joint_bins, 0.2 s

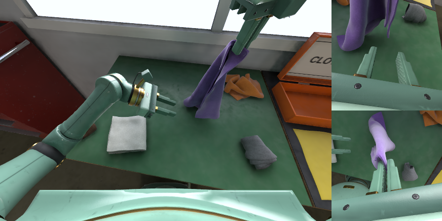R joints 138 41 -96 111 156 -118 88, 437 -169 1130, 11 -2 -99, 37 -93 6, 4. L joints 41 26 -40 117 102 -79 -14, 413 -23 914, -3 -88 -48, -100 4 0, 37. Torso joints 259. Base. Head 0 57. Camera 169 0 1279, 54 0 -84, 0 -100 0

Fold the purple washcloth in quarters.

128 128 128 128 128 128 128 5 133 115 120 116 118 130 129 64 128 128 128 128 128 128
